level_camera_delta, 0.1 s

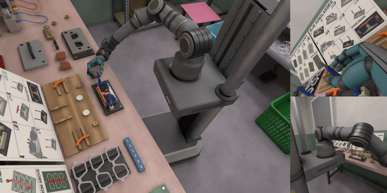R -163 675 585, 37 -3 -93, -92 9 -38, 19, tips 15 23 104, 20 54 105, 5 55 105. Base. Camera 1580, 7 82 57, 100 -9 0

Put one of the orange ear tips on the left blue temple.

R500500501500500500502t498500501i500501500m500501500 B500500500
